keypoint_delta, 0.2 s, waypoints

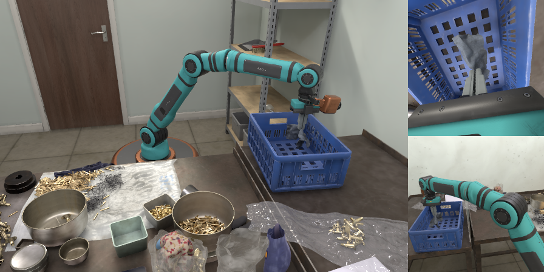R 425 571 1153, -1 100 0, 100 1 9, 2. Camera 1511, 0 47 88, 100 -1 0

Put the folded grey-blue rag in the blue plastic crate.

R480590500495500499504500501
